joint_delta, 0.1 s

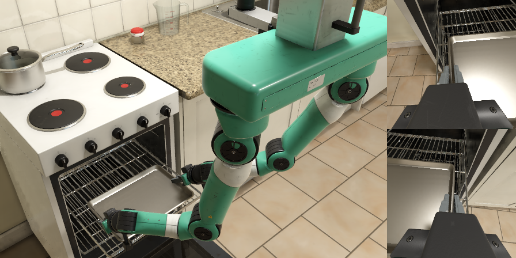R joints -47 21 55 -45 -46 67, 424 78 607, 74 6 -67, 7 -100 -1, 12. L joints 39 6 77 37 -47 -52, 408 396 608, 74 4 -67, 7 -100 1, 12. Torso joints 214. Base. Camera -471 684 1643, 64 -49 -59, -61 -79 0

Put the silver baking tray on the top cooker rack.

R496499501498494497488 L497493506494507503488 B543507500
